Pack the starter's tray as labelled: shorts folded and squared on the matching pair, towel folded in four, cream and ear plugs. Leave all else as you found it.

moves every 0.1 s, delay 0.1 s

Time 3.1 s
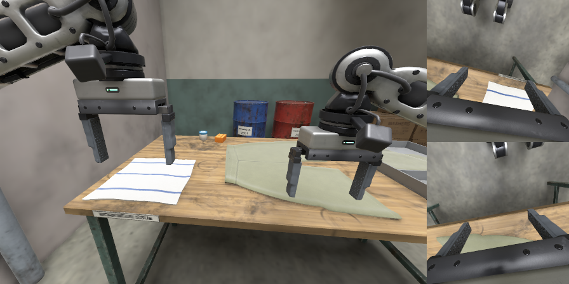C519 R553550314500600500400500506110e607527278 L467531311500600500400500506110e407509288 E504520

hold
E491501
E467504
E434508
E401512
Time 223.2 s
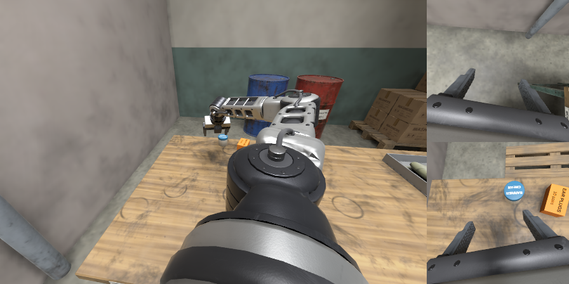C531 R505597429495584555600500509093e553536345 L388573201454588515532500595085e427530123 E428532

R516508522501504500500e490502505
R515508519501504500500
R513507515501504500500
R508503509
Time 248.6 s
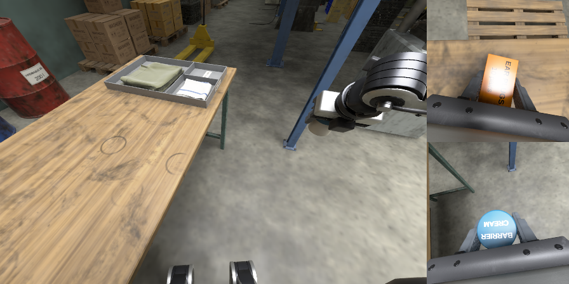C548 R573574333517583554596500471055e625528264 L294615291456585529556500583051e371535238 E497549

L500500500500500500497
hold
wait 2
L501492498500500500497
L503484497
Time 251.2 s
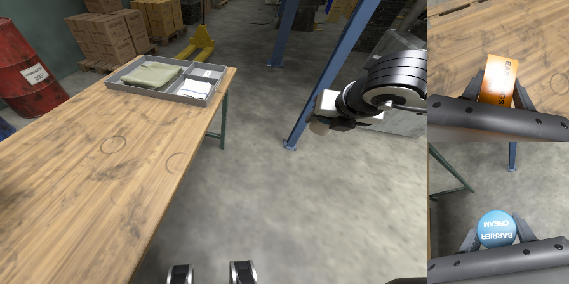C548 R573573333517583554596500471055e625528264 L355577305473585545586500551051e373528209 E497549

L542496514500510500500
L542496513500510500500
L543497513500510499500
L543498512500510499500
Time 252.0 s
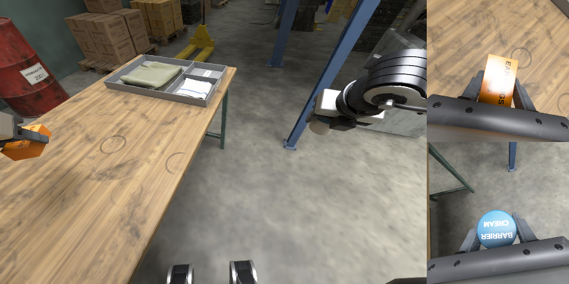C548 R573573333517583554596500471055e625528264 L391574316487585551597500524051e370528223 E497549

L537499510500508500500
L536499509500508499500
L533499508500508499500e501497523
L532499507500508500500
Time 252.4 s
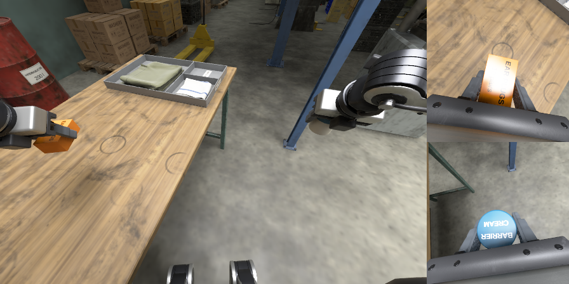C548 R573573333517583554596500471055e625527264 L407574321494585552599499512051e370528233 E497549

L531499506500507500500
L530499505500506500500
L527499505500506500500
L524499506500505500500
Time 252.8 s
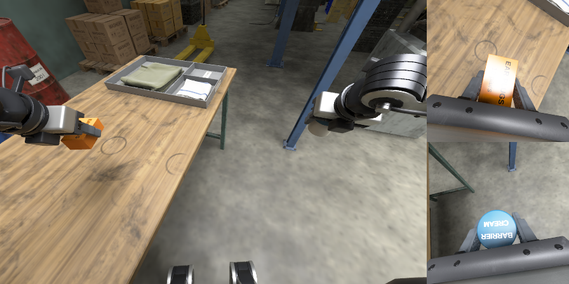C548 R573574333517583554596500471055e625528264 L421574323499585552600500502051e371530243 E497549

L521499506500505500500
L519499505500504500500
L512499502
L504500501500501499500
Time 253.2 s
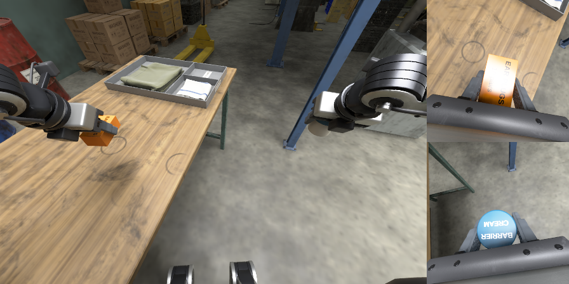C548 R573574333517583554596500471055e625528264 L430574325502585552600500496051e373531251 E497549

L500500500
hold
hold
B503500493
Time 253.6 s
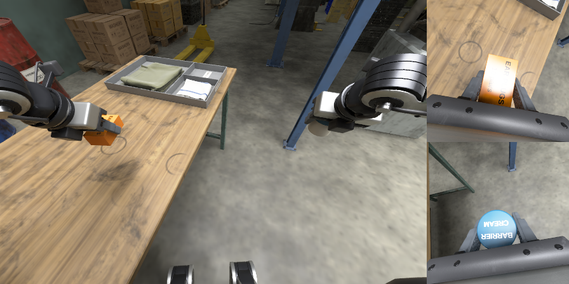C548 R573574333517583554596500471055e625528264 L430574326503585552600499495051e373531250 E497549

B508500480
B513500465
R501501500 L501500501500500501500 B518499453
L501500501 B522499442
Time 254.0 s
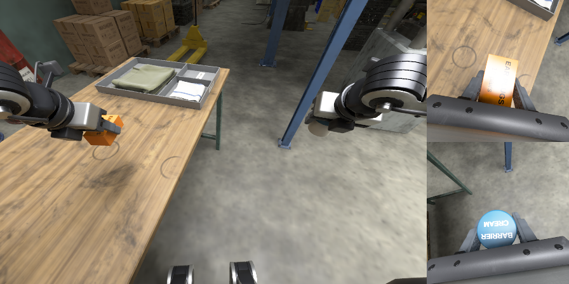C548 R573574333517583554596500471055e626528262 L430574326503585552600499495051e374531254 E497549

R501500500 B525498434
R501500500 B527498429
B528498428
B528499429
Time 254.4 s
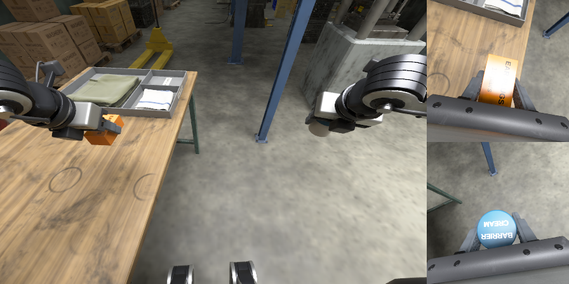C548 R574574333517583554596500471055e626528261 L430574326503585552600500495051e374531256 E497549

B526499433
B523498439
B519498449
B515499460
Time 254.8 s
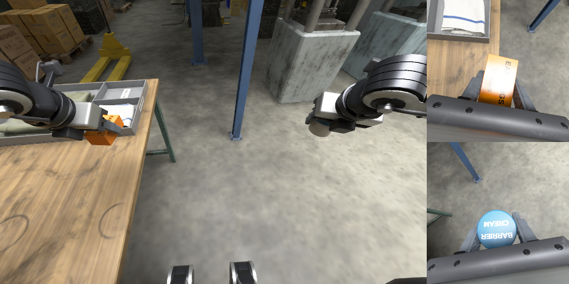C548 R574574333516583554596500471055e626528262 L430574326503585552600500495051e374531254 E497549

R499499500 B510500474
B504500488
R498499500 L499499498 B504500498
L499499498 B510500501
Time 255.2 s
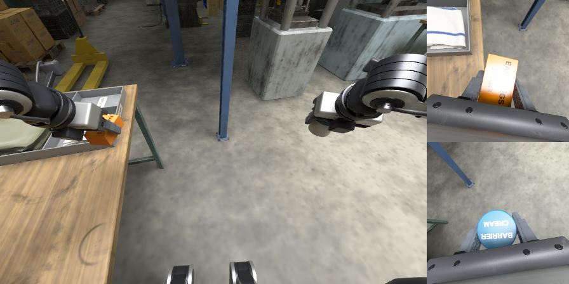C548 R573574333517583554596500471055e625528264 L430574326502585552600500495051e373531251 E497549

B519500500
B529500499
B537500499
B545500499
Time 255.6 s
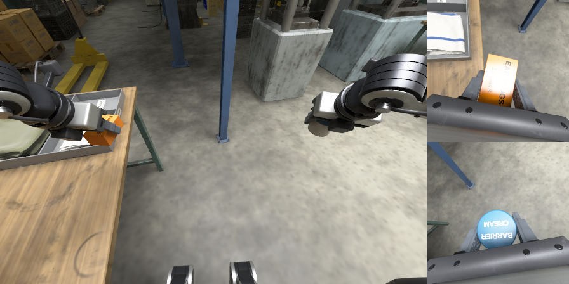C548 R573574333517583554596500471055e624528266 L430574326503585552600500495051e373531253 E497549

B551500499
B557500500
B561500500
B565500499
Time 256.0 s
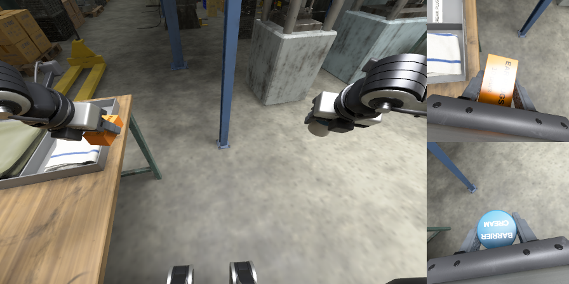C548 R573574333517583554596500471055e624528268 L430574326503585552600500495051e373531254 E497549

B567500499
B569500499
B569500499
B569500499
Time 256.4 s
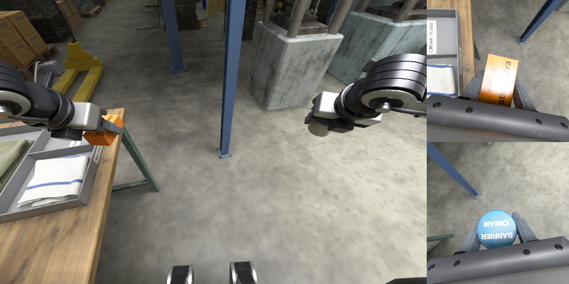C548 R573574333517583554596500471055e624528268 L430574325503585552600500495051e373531254 E497549

B567500499
B563500499
B559500500
B554500500
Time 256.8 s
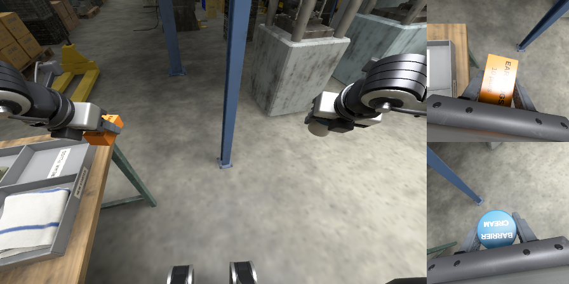C548 R573574333517583554596500471055e624528267 L430574325503585552600500495051e373531253 E497549

B548500499
B540500499
B533500500
B525500500
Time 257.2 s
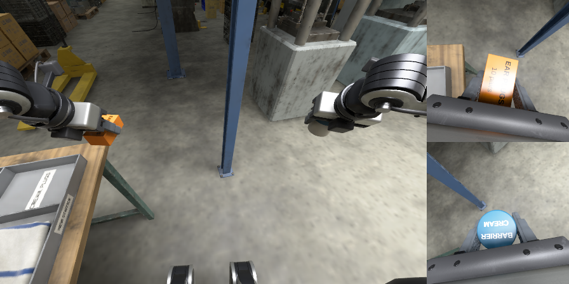C548 R573574333517583554596500471055e624528265 L430574325503585552600500495051e373531252 E497549

B516500500
B507500500
B502500503
B502500511
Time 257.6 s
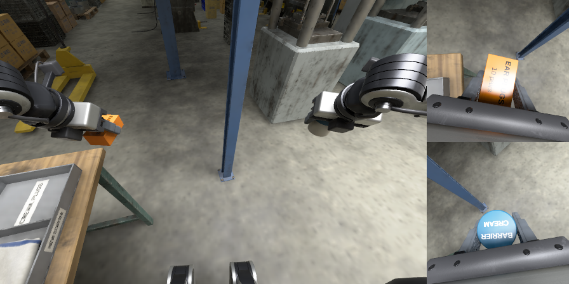C548 R573574333517583554596500471055e624528264 L430574325503585552600500495051e373531250 E497549

B504500522
B507500531
L499500500 B509500540
R499500501 B510501548
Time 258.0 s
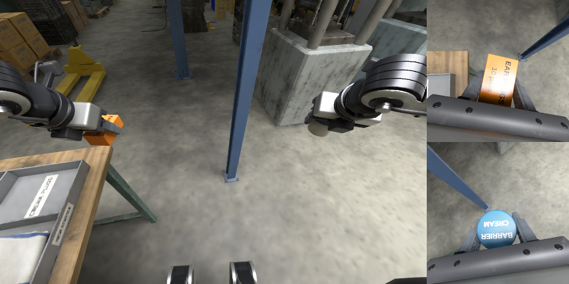C548 R573574333517583554596500471055e624528267 L430574325503585552600500495051e372531249 E497549

B511501556
L499500499 B513501562
B514501568
B515501573
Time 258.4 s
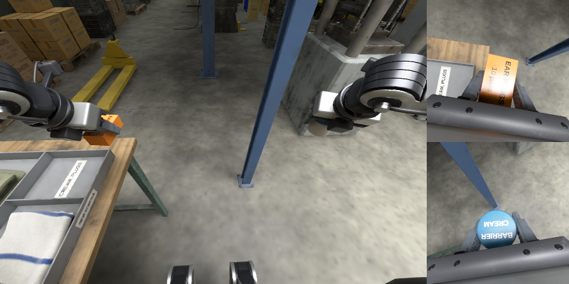C548 R573574333517583554596500471055e623528269 L429574325503585552600500495051e372531247 E497549

R499499500 B516501577
B516501579
B516501580
B516501580
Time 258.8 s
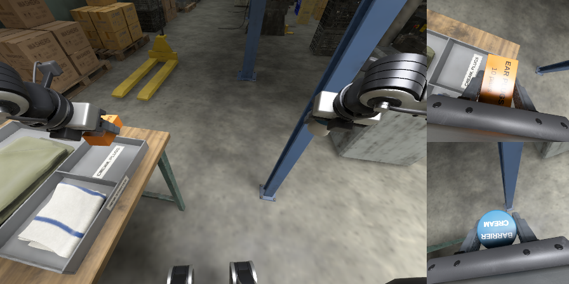C548 R573574333517583554596500471055e623528269 L429574325503585552600500495051e372531247 E497549

L499500500 B516501579
B516501576
B515501572
B514501568
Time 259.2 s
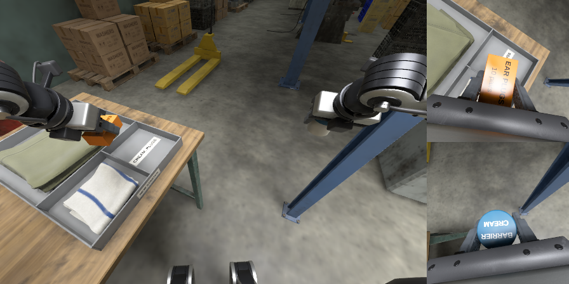C548 R573574333517583554596500471055e623528269 L429574325503585552600500495051e372531247 E497549

B513501562
L501500500 B512500556
B510500548
R501500499 B508500540
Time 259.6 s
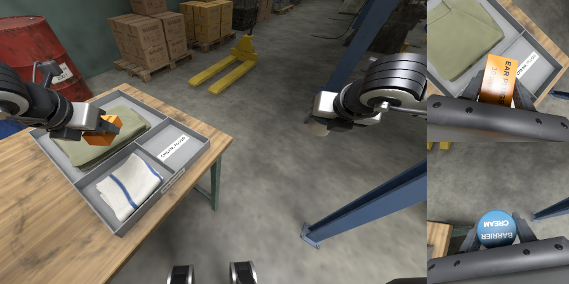C548 R573574333517583554596500471055e624528267 L429574325503585552600500495051e373531248 E497549

B506501531
B504500521
B502500511
R502500499 L501500500
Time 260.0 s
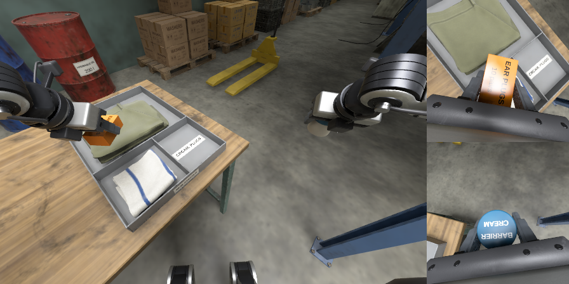C548 R573574333517583554596500471055e625528264 L430574325503585552600500495051e373531250 E497549

hold
hold
R500499500
hold
hold
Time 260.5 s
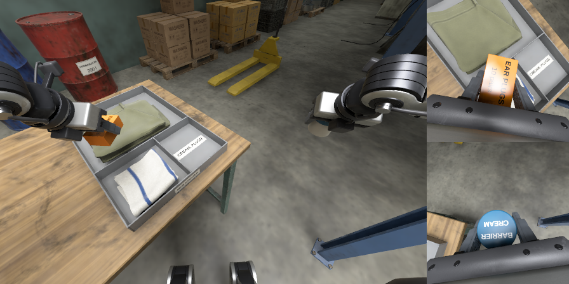C548 R573574333517583554596500471055e625528264 L430574325503585552600500495051e373531250 E497549

hold
R490500501500498500500
R479501503500495500500
R472501505500493500500
R470500506500493500500
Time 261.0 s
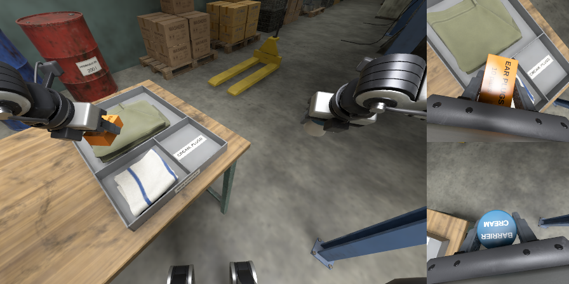C548 R567574334514583554597500475055e622528270 L430574325503585552600500495051e373531250 E497549

R469500506500492500500
R468501505500491500500
R465501506500491500500
R463502507500491501500e481498526
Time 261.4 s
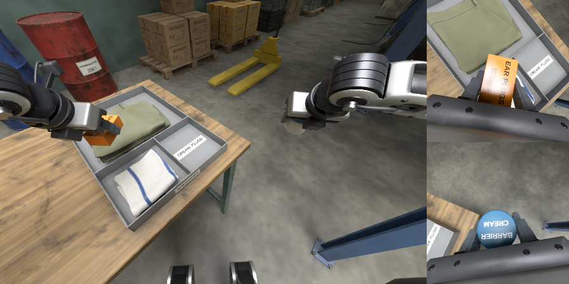C548 R554575336508583556599500487055e615529280 L430574325503585552600500495051e373531250 E497549

R461503507500490501500
R461503507501489500500
R460504507500489500500
R459504508500489500500
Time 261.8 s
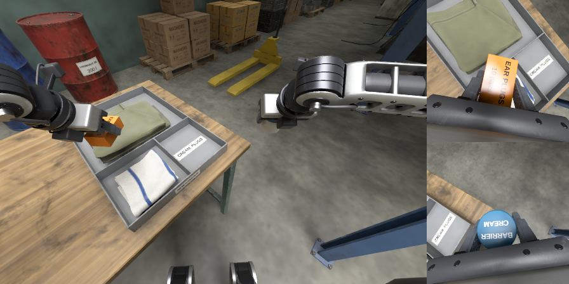C548 R537577339499583556600500503055e606530291 L430575325502585552600500495051e373531250 E497549

R459505509500488500500e474500521
R459505509501488500500
R459505509501488501500
R458505509500487501500
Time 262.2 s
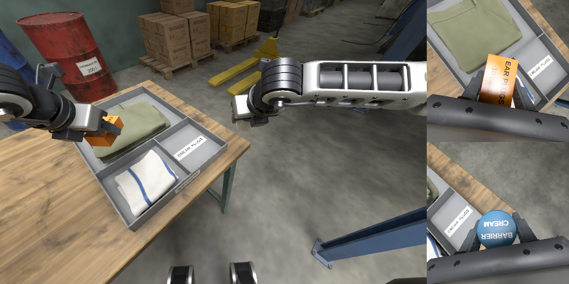C548 R518579343489583555598499520055e594531300 L430575325502585552600500495051e373531250 E497549

R459505510500487500500
R459506510500488500500e470501514
R458507511500490500500
R456508512500490501500
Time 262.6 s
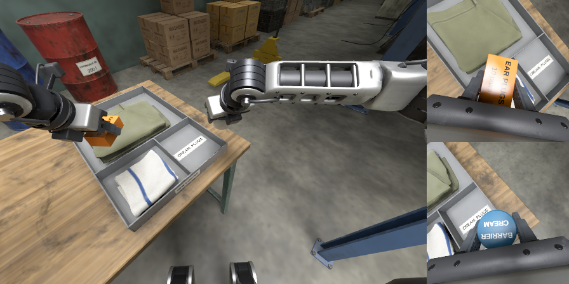C548 R500582348479583552593500538055e580532306 L430574325502585552600500495051e373531250 E497549

R456510511500490501500
R458512510501490500500
R460514509501491500500
R463514509500491501500
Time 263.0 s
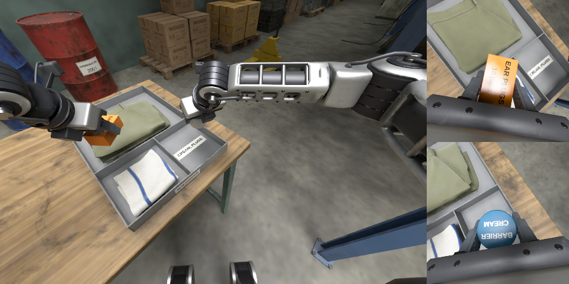C548 R481587352472583548586500551055e565535309 L430574325502585552600500495051e373531250 E497549

R471516508500491501500
R479517506501491500500
R486518505501493500500
R492519505500495500500
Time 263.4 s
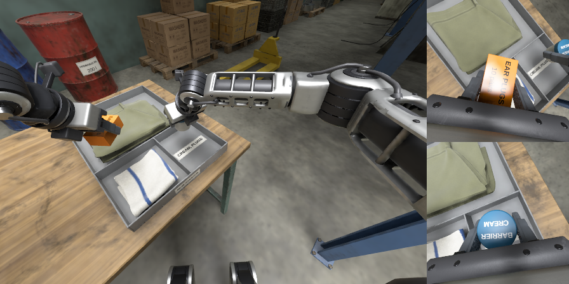C548 R469594355465583544578500562055e556540309 L430574325503585552600500495051e373531250 E497549

R495522504
R496524502
R497524502
R499522501e495508498
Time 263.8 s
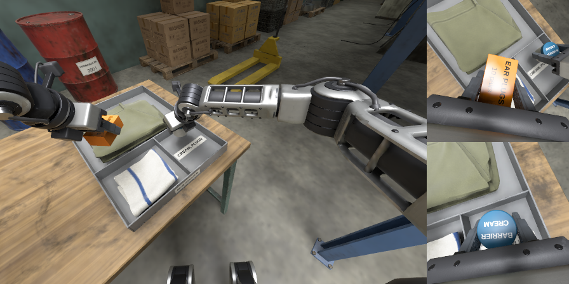C548 R467604357464583543576500565055e553546308 L430574325503585552600500495051e373531250 E497549

R500518500
R500513500
R500510500
R499508501
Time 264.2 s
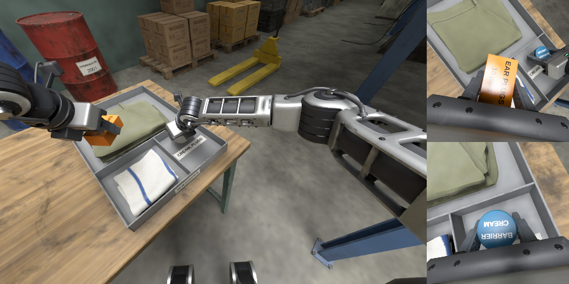C548 R467611357464583543576500564055e551548307 L430574325503585552600500495051e373531250 E497549

R500506501
R501504500
R501503500
hold
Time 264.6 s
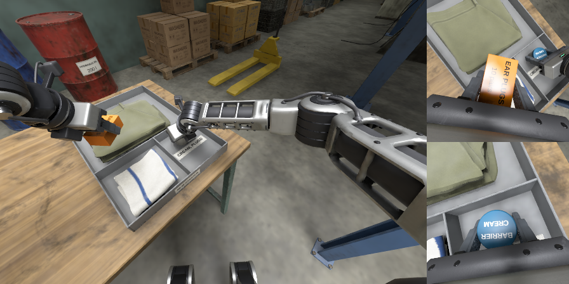C548 R467614358464583543576500565055e551549307 L430574325503585552600500495051e373531250 E497549

hold
R500501500500500500514
R500500499500500500520
R500499499
R500498500500500500530
hold
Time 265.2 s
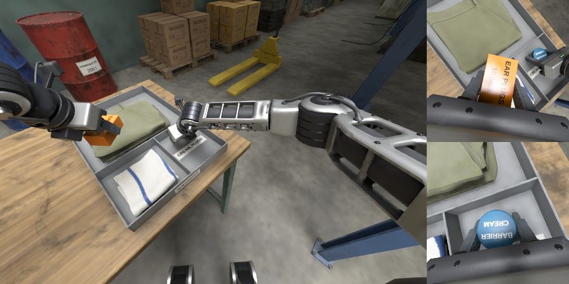C548 R467613357463583543576500565084e551549307 L430574325503585552600500495051e373531250 E497549

hold
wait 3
R500498500
R501491499
R502483498
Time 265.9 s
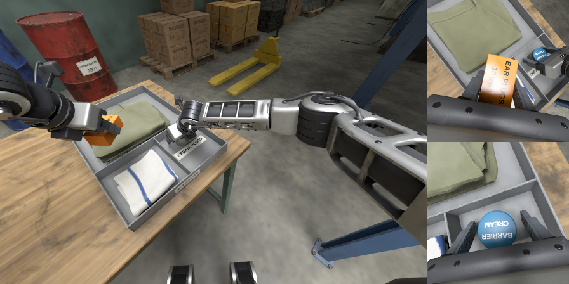C548 R467612357463582543576500565085e552548307 L430574325503585552600500495051e373531250 E497549

R503479497
R504477495
R506475493
R508474492
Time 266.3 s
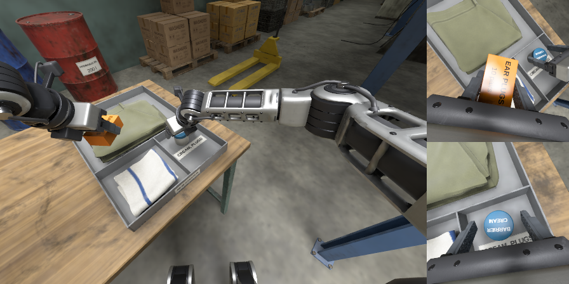C548 R469602355463582543576500565085e556543309 L430574325503585552600500495051e373531250 E497549

R510473492500502499500
R514472492499504499500
R518470492499505500500
R522469492499506500500e520479500
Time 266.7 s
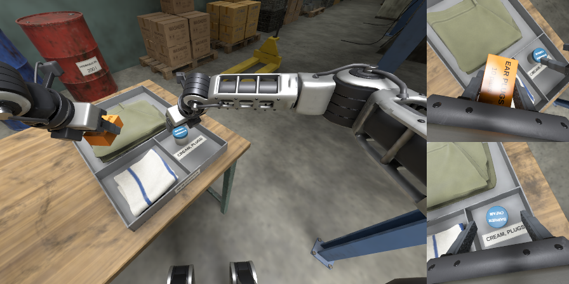C548 R475589351466583545579500561085e563537309 L430574325503585552600500495051e373531250 E497549

R526472492499506499500
R528477492499506499500
R530483492499506499500
R532486492499507499500
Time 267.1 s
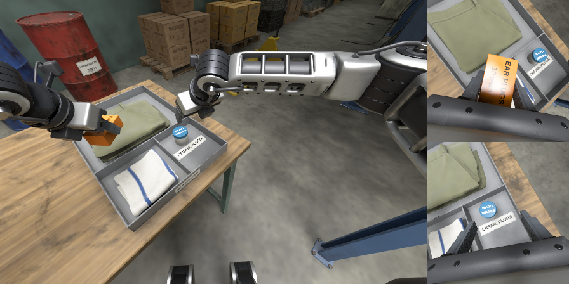C548 R487578348471584547585500553085e573530308 L430574325503585552600500495051e373531250 E497549

R534487492499507500500
R535487492499507500500
R536489492499508499500
R536490492499508499500
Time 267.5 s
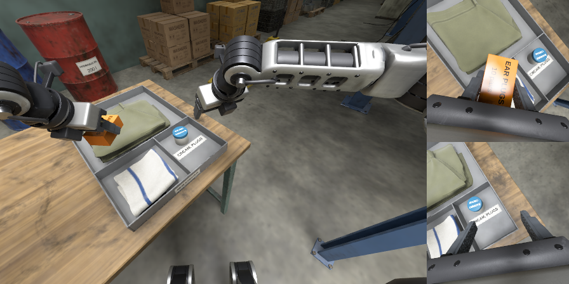C548 R502573344477584549590500543085e586527304 L430574325503585552600500495051e373531250 E497549

R535492494499507500500
R534494495499506500500e526494485
R534496497499506499500
R533497498499506499500
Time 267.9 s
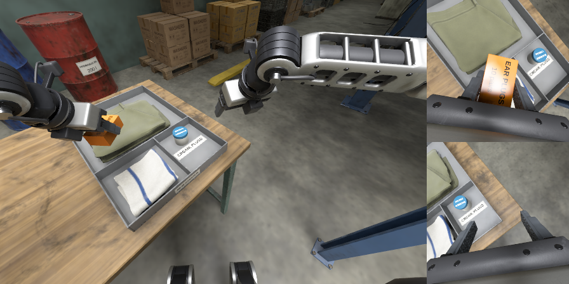C548 R517570342482585550594500534085e597525297 L430574325503585552600500495051e373531250 E497549

R531497498499505499500
R529497497500505500500
R526499498500504500500
R522500499499503500500
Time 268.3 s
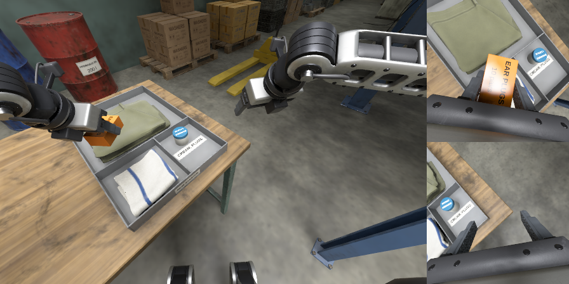C548 R530569341486585551596500527085e606525290 L430574325503585552600500495051e373531250 E497549

R512500500499502500500
hold
R500500499
hold
R500500500 L502500500
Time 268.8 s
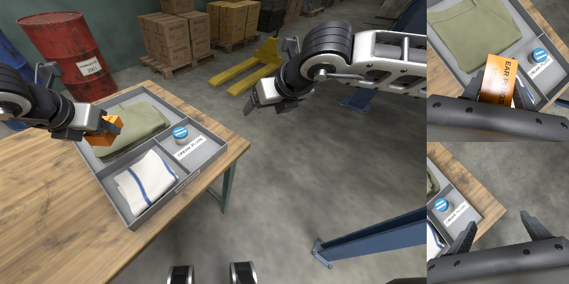C548 R533569341487585550597500525085e608526288 L430574325503585552600500495051e373531250 E497549

L508501502500503500500
L516502504500505500500
L522503505500506500500
L524503506500507500500
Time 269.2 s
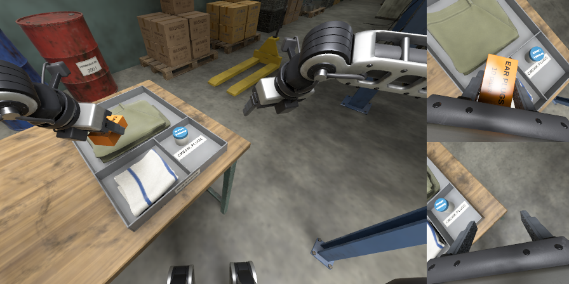C548 R533569341487585550597500525085e608526288 L434575327505585552600500490051e375532255 E497549

L525503507500509500500
L527503508500509500500
L528505508500510500500
L528506509500510500500
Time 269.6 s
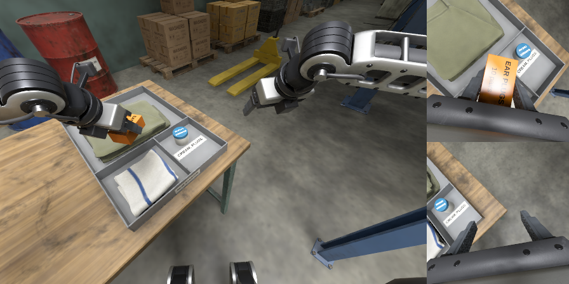C548 R533569341487585550597500525085e608526288 L446577330512585551597500477051e379533265 E497549

L529507509500511500500
L529509508500512500500
L530510508501512499500e514504519
Re500499500 L531511508501512499500
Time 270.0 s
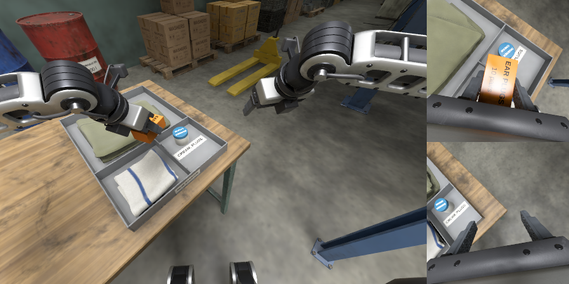C548 R533569341487585550597500525085e608526288 L459580334520585548592500461051e385536274 E497549

L532512509500511500500
L533515509500510500500
L533517509500509500500
L531518508500509500500
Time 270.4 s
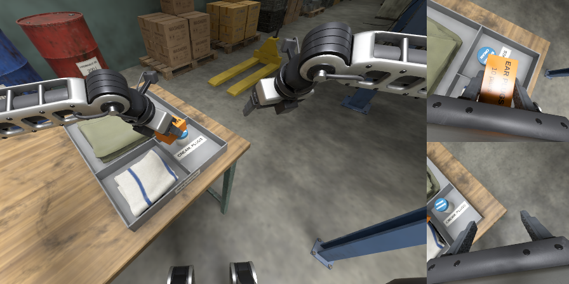C548 R533569341487585550597500525085e608526288 L473587338528585544585500447051e394539283 E497549

L528519506500510500500
L524518505501510499500
L516519504501508499500
L509520503500506500500
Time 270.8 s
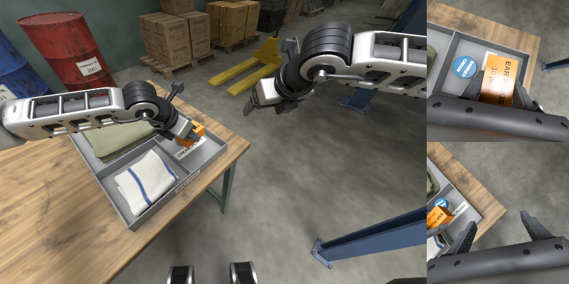C548 R533569341487585550597500525085e608526288 L484595340534585540576500435051e401544288 E497549

L505522501500504500500
L504522500
L502522500
L501521500
